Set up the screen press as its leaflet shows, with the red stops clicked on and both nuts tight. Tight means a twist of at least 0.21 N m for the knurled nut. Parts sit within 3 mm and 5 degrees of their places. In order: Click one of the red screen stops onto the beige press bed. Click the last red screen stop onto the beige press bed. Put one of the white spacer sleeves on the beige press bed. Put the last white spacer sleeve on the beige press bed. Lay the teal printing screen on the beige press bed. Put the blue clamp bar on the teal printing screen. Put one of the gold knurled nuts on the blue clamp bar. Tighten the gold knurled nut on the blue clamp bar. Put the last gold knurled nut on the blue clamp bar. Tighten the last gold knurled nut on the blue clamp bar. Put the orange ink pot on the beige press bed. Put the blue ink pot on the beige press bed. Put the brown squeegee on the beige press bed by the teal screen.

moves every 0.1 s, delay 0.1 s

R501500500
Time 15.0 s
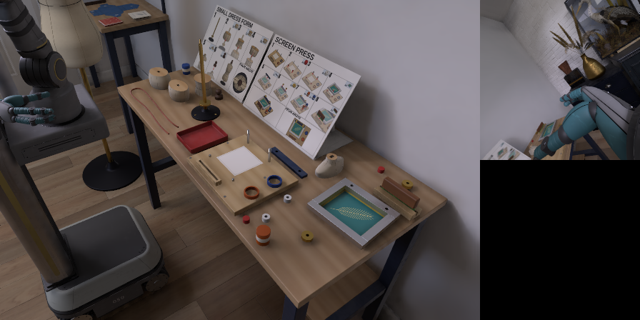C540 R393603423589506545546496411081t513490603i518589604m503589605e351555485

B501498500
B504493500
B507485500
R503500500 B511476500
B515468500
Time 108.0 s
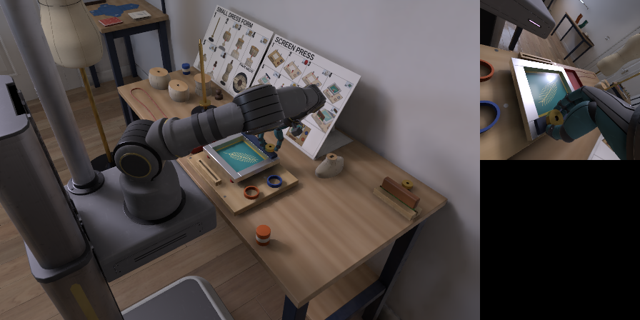C540 R523672471501600500420501560025t513521604i518558605m503557605e508592398

R500499499501581501500
R500500499501581501500
R499501500500581500500t501517495
R500501500500580500500
R500501500500575500500
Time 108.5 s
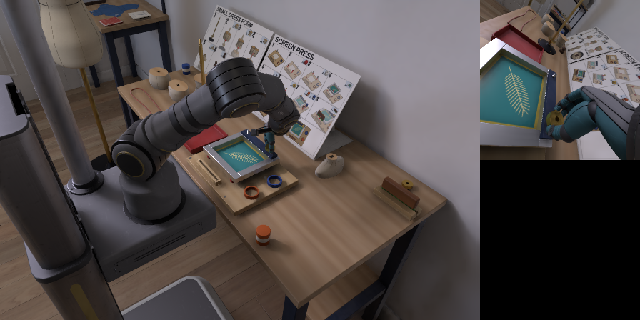C540 R522672472499600499512501599024t511520604i518556605m503557605e494573395

R501500500501571499500e444460566
R503499499501566498500t505516496
R504499499501563498500e451483561
R504498499500560498500e461492550
R504498499500564498500e476501540
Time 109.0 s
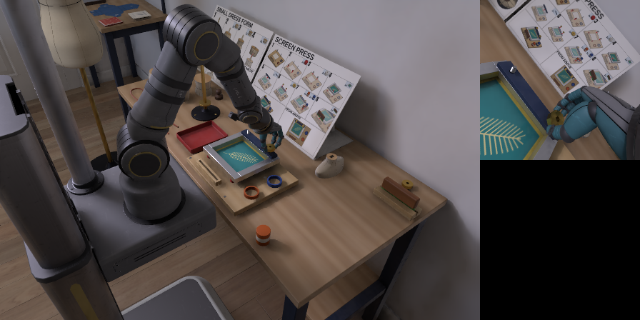C540 R523672473500600501583500555024t513520604i518556605m503557605e476562418

R503499499499569499500
R501499499499575500500
R499500499498578502500t500519495i499494498m500498499
R499500499499580502500
R499500499499580502500
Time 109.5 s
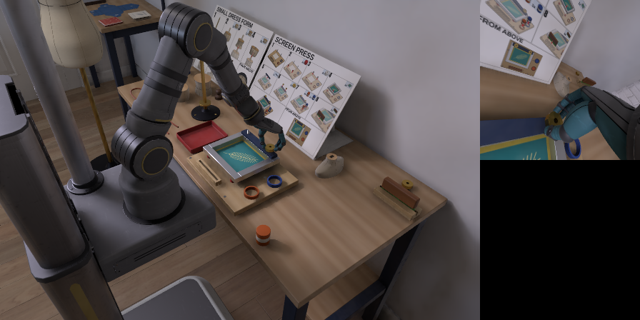C540 R524672472501600501594499465024t513518605i518554605m503555604e475567431

R499500500499580502500
R499500500500580501500t501517496i500495499
R499501501500580501500t501507499i500498500m500499500
R499501501500577501500t500499500i500499500m500499500e533543513
R500501501500542501500t501498500i500500499m500501500e526527501
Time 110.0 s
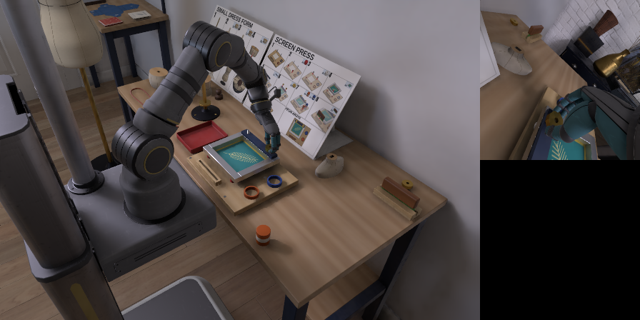C540 R524672471501600500508500400026t513518605i518556605m503556605e485581440

R500500501500497501500t501497500i500501500
R499500502500456501500t501497500i500502500m500502500
R499500502500433500500t500495500i499504500m500505500
R499500501500424500500t500494500i499510500m500509500
R499499500500421500500t499496500
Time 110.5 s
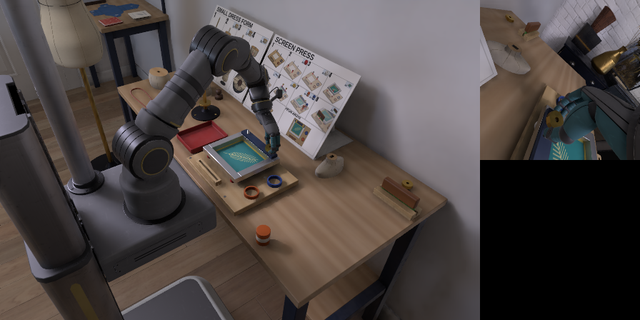C540 R524672472500600500559500419039t513512605i517563605m503563605e485577436

R498499499500420500500i500506500
R498499499500420500500
R498499499500420500500m501501500
R498500499500420500500
R498500499500422500500
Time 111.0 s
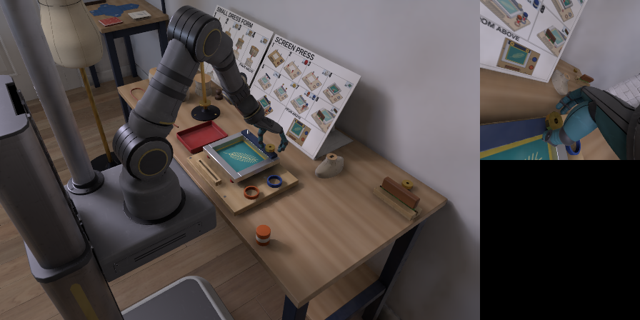C540 R524672473502600501599498510044t513511605i517567605m504567605e477565424

R496501498499425501500e507491463
R496502497499428502500e524501453
R496502496498428502500
R499500496500428501500
R502498497501425500500
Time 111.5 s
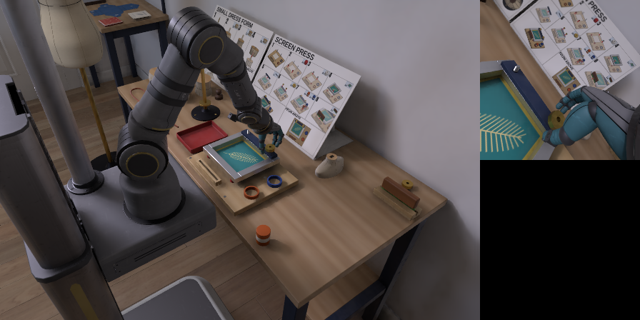C540 R521673472499600498549502587044t513511605i517567605m504567605e484565408

R505496497502424500500
R507496498502422500500e546547464
R507497498502421500500e542549485
R506499498502421500500
R505500498501421501500t500505499i500496500m500496500
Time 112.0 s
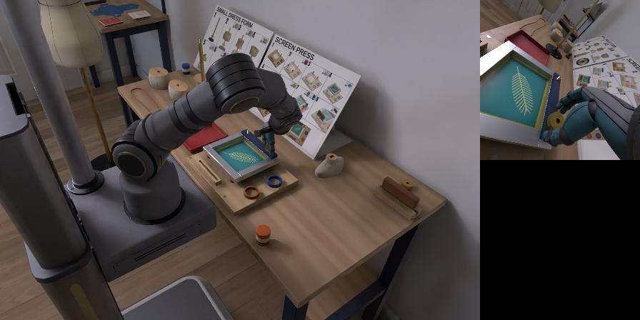C540 R522672471501600500451501587043t513511605i517567605m504567605e501581395

R504500498501421501500
R503500499500421501500t500505500i500495500m500496500
R503501500500421501500t500504500i500496500m500496500
R502501501499429501500t500504500i500496500m500496500
R502500501499451501500t500504500i500496500m500496500
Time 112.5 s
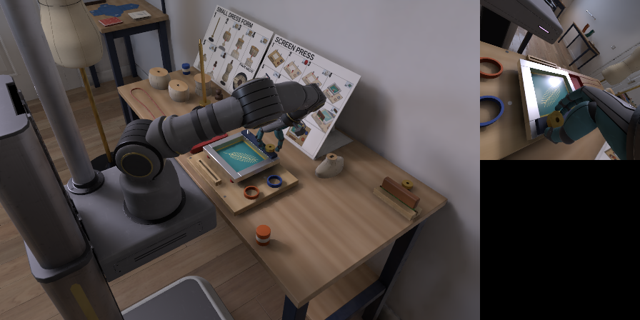C540 R523672471500600501401500514031t513517604i517561605m504561605e509596410

R501500501499473500500t500504500i500496500m500496500
Rt500504500i500496500m500496500
R501500500500496500500t500499500i500501500m499500500
Rt500504499i500498499m500499499
Rt500511498i500494499m500497499
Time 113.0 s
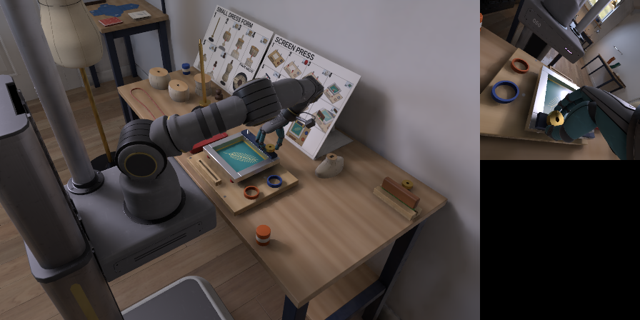C540 R524672471500600500401500490027t513519604i518559605m503559605e509599416

Rt501516496i500490498m500495499
R500500500500509500500m500495499
R499500501500530500500t500511497i500492498
R499499501500552500500t500509498
R499499501500569500500
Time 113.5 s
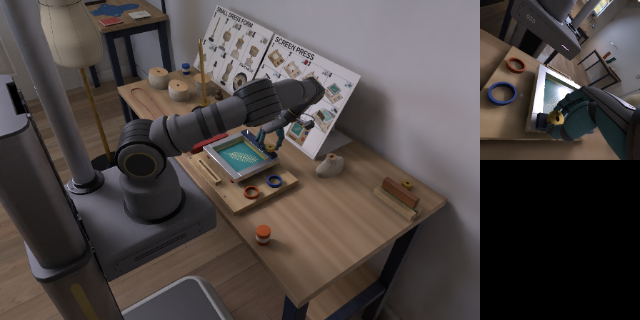C540 R523672471500600500402500520024t513521604i519557605m503558605e509597411

R499498501500577500500t500510498
R500498501501579500500i499493499
R500498501501580500500t499513497i499493498m500495499
R501499501501580500500t500515496i499492498
R501499500501581500500t500517495i499491497m500495498
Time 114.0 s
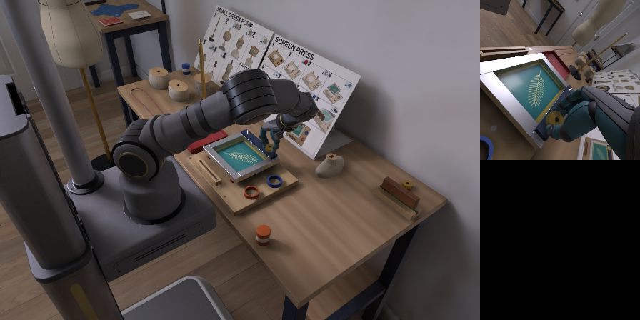C540 R522672472500600500465500594023t513520605i518555605m503557605e502582395

R501500500501581500500i499492498
R500500500500579500500
R501500500500576500500
R502500500500573499500e449466561
R503499500501572498500
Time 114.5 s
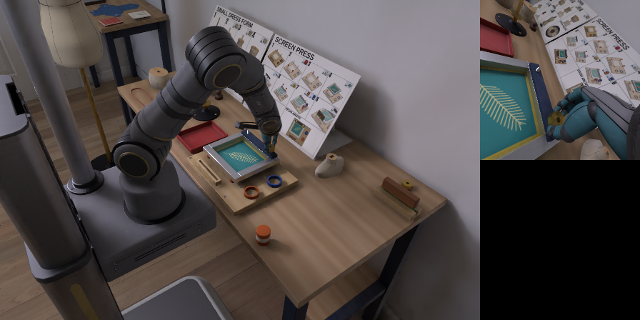C540 R522673473499600499552501585023t511521604i518556605m503558605e485565406

R504498499501573498500
R504498499500575498500t504515496m501493498e475499546
R503499498499577499500
R501499498498579500500
R500500498498579501500m500497499
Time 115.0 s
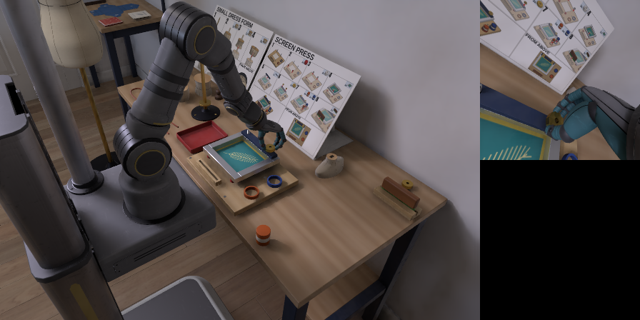C540 R524672473501600502600499505023t514519605i518554605m504555604e476564423

R499500498499580502500
R499500499499580502500t500519495
R499501499499580501500
R499501500499580501500t500516496i499494498
R499501500499579501500t500506499i500497499m500499500
